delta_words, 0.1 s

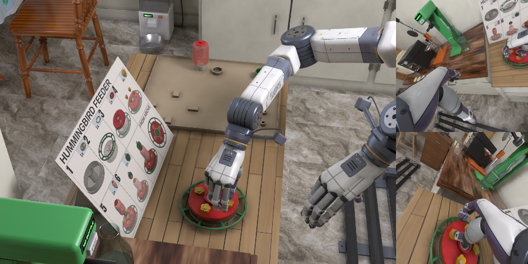R 70 1028 913, -6 99 -12, -45 -13 -88, 34, tips 15 23 125, 24 71 125, 6 71 125, -10 39 64, -21 39 58. L 268 827 721, 0 100 0, 94 0 35, 96, tips 15 12 123, 21 -106 124, 4 -106 125, -13 -107 122, -28 -104 102. Base. Camera 1099, 0 66 75, 100 0 0

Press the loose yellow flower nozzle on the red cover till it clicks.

R left 1 down 12 near 2 tipleft 1 close 1t500500500i500500500m499500500r500500501l500500501 L right 0
